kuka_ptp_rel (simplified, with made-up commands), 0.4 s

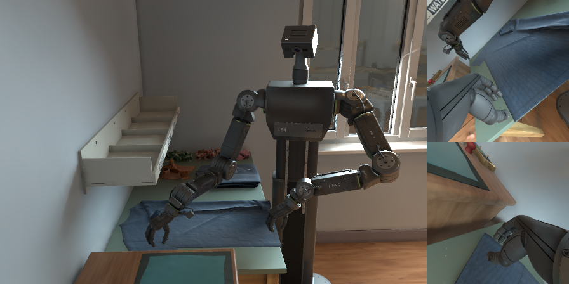R joints 11 18 15 78 -12 -57 36, 521 -486 80, 7 -10 -99, 67 -73 12, 27, tips 13 20 104, 17 59 106, 3 60 106, -10 60 102, -23 62 92. L joints 53 25 -102 105 39 -38 17, 326 -61 80, -2 -1 -100, -19 98 0, 27, tips 13 -20 104, 17 -59 106, 3 -60 105, -11 -60 102, -23 -62 91. Torso joints 831. Base. Camera 1660 8 867, -92 -22 -31, -23 97 -2

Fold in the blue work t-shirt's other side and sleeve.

R: PTP_REL {A1 9.51, A2 2.66, A3 -0.81, A4 -19.62, A5 3.19, A6 7.14, A7 -2.24}
R: GRIP(28.1)
L: PTP_REL {A1 -2.75, A2 -3.01, A3 -0.65, A4 -7.78, A5 -1.19, A6 3.94, A7 -1.89}
L: GRIP(27.6)
